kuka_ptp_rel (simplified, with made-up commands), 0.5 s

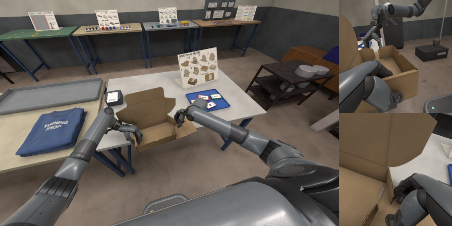R joints 17 49 -36 105 50 -59 46, 541 -185 845, -25 35 -90, 97 6 -25, 35, tips 17 21 123, 26 73 124, 6 72 125, -15 72 121. L joints 30 23 -24 72 86 -94 -49, 481 94 831, -52 -16 -84, -10 99 -12, 3, tips 20 -38 122, 24 -57 123, 6 -57 122, -13 -57 120. Torso joints 708. Base. Head -14 49. Camera 122 -21 1460, 64 -16 -75, -25 -97 0

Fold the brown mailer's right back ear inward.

R: PTP_REL {A1 -12.49, A2 -10.61, A3 -2.63, A4 3.15, A5 -34.75, A6 17.47, A7 8.00}
R: GRIP(33.9)
L: GRIP(0.0)
